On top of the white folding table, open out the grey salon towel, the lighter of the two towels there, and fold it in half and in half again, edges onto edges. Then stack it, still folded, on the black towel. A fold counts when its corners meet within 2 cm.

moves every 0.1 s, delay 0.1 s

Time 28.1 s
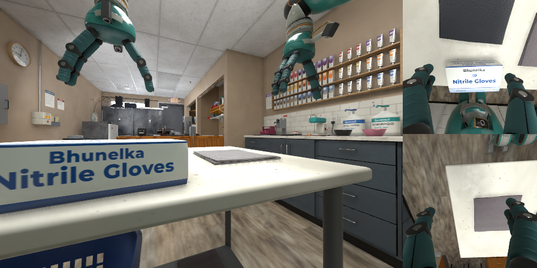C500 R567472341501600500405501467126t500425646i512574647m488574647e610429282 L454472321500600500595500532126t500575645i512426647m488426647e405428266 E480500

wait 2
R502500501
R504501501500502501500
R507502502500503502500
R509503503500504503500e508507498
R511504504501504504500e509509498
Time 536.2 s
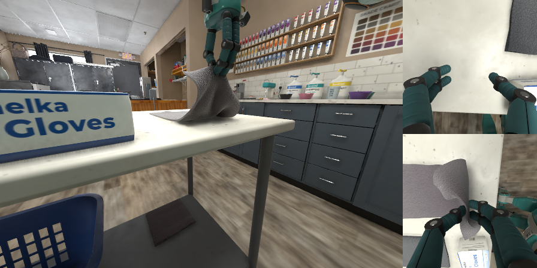C514 R510484334499600503557503418000t500487647i512505647m488505647e581443330 L381483269483595525582500558070t500544646i512458647m488457647e369464194 E466514

R510516486503500503500
R506512491502500502500
R504509493502500501500
R503505496
hold
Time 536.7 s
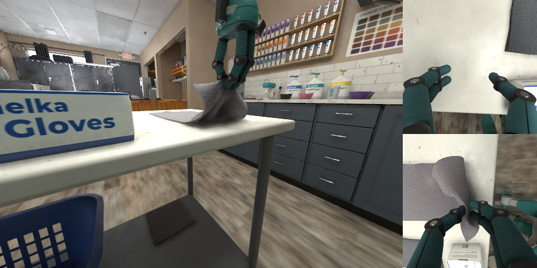C514 R514491328495600508557510418000t500487647i512505647m488504647e590444325 L381483269482595525582500558070t500544646i512458647m488457647e369464194 E466514

hold
hold
hold
hold
hold
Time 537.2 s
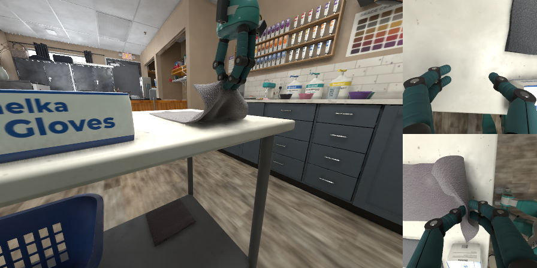C514 R514491328495600508557509418000t500487647i512505647m488504647e591444325 L381483269482595525582500558070t500544646i512458647m488457647e369464194 E466514

hold
hold
hold
hold
hold
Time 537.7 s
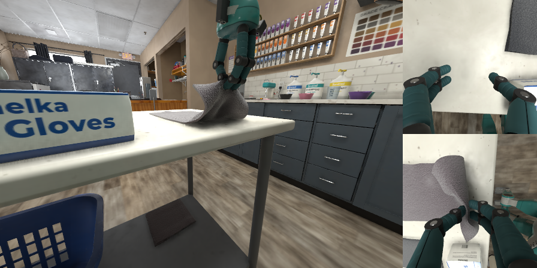C514 R514491328495600508557509418000t500487647i512505647m488504647e591444325 L381483269482595525582500558070t500544646i512458647m488457647e369464194 E466514

R495494506500500498500
R490486513500500496500
R485481519500500494500
R482481523500500493500
R480483527501500493500
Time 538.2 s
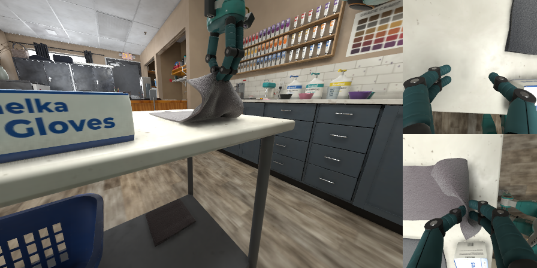C514 R509485334502600508557506418000t500487647i512505647m488504647e583444330 L381483269482595525582500558070t500544646i512458647m488457647e369464194 E466514

R479487529501500493500e463494513
R478491529501500493500e464490509
R478494530501500494500e466489506
R478498531502500496500e470488503
R479501530502500498500e473488501
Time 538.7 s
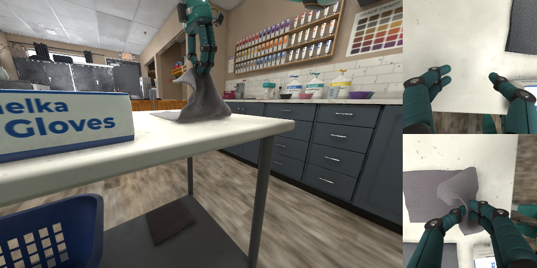C514 R498479351514599509557499418000t500487647i512505647m488504647e563440336 L381483269482595525582500558070t500544646i512458647m488457647e369464194 E466514

R482503526502500499500e477493501
R485504521502500499500e481499502
R490503515e486501502
R493502510
R496502506
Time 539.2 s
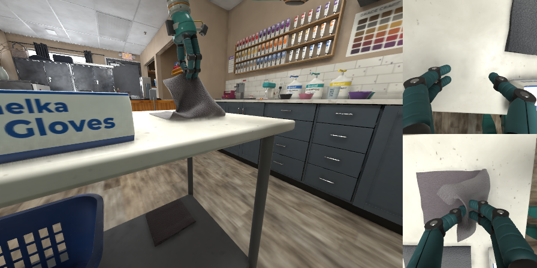C514 R490481362516598511557500418000t500487647i512505647m488504647e551437337 L381483269482595525582500558070t500544646i512458647m488457647e369464194 E466514

hold
R500500500
hold
hold
hold
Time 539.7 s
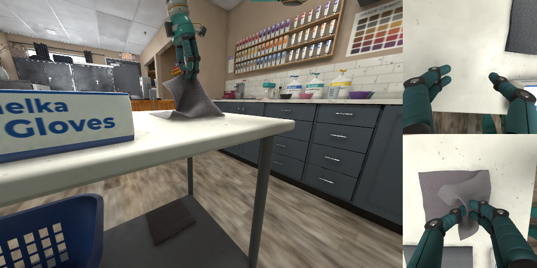C514 R489481363516598511557500418000t500487647i512505647m488504647e550437337 L381483269482595525582500558070t500544646i512458647m488457647e369464194 E466514

hold
hold
hold
hold
hold
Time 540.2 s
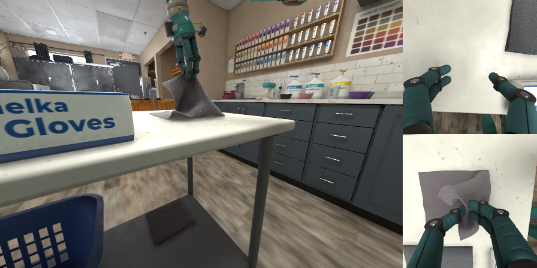C514 R489481363516598511557500418000t500487647i512505647m488504647e550437337 L381483269482595525582500558070t500544646i512458647m488457647e369464194 E466514

hold
hold
hold
hold
hold
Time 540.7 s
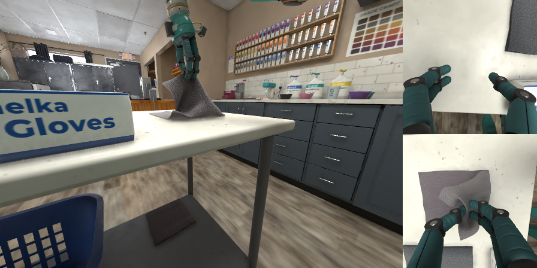C514 R489481363516598511557500418000t500487647i512505647m488504647e550437337 L381483269482595525582500558070t500544646i512458647m488457647e369464194 E466514

hold
hold
hold
hold
hold
R506500492499500501500
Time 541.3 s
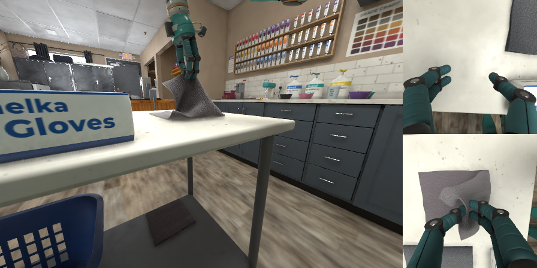C514 R489481363516598511557500418000t500487647i512505647m488504647e550437337 L381483269482595525582500558070t500544646i512458647m488457647e369464194 E466514

R512500483498500503500
R518500476497500505500
R522501472496500505500
R523504470496500505500
R521507470496500505500
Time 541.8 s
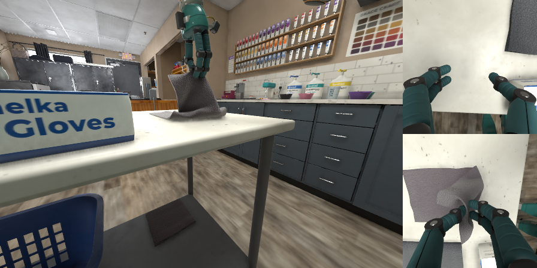C514 R497481352509599507557501418000t500487647i512505647m488504647e562438336 L381483269483595525582500558070t500544646i512458647m488457647e369464194 E466514

R521511471496500504500
R521514472497500503500
R520516472497500503500e530501487
R520517472497500503500e529502486
R519518473
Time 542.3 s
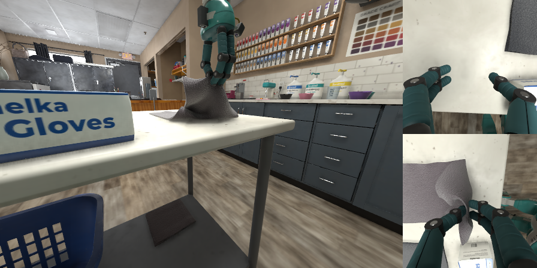C514 R509489336501600501557500418000t500487647i512505647m488504647e579440330 L381483269483595525582500558070t500544646i512458647m488457647e369464194 E466514

R518521475
R517524476
R516524477
R514522481
R510518485
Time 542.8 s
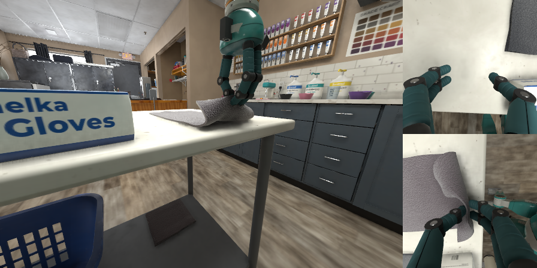C514 R518501322501600500557500418000t500487647i512505647m488504647e591443324 L381483269482595525582500558070t500544646i512458647m488457647e369464194 E466514

R507513490
R505509493
R503505497
R501502499
hold
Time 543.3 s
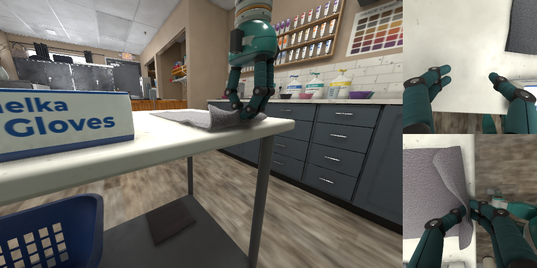C514 R521506318501600500557500418001t500487647i512505647m488504647e595444322 L381483269482595525582500558070t500544646i512458647m488457647e369464194 E466514

hold
hold
R500501500498501499500t500520491i500486493m500487494
R500503500495501497500t500510494i500495496m500497497
R500504499492500495500t500492498i500514499m500515500
R501503498491500495500t500479499i500523499m500527500
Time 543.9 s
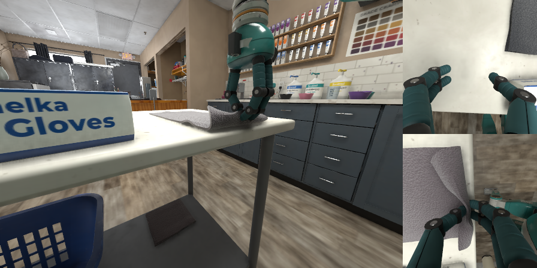C514 R521507318504600495556494418002t500487646i512507647m488506647e594444323 L381483269482595525582500558070t500544646i512458647m488457647e369464194 E466514

R502501497491500494500t500476500i500527500m500527500
R503500496492500494500t500483500m500519500
R503500495492500494500t500493500i500510500
R504500494491500494500t500499500i500503500m500503500
R506500492492500495500
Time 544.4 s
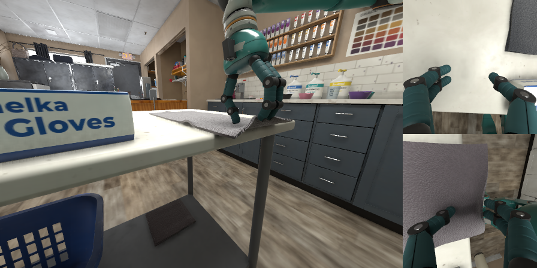C514 R523507315514597479555474420053t500464645i512534647m488534647e589445327 L381483269482595525582500558070t500544646i512458647m488457647e369464194 E466514

R507500490493500495500
R508501489494500496500
R507502489495500497500
R508502488496500497500
R509501488497500497500
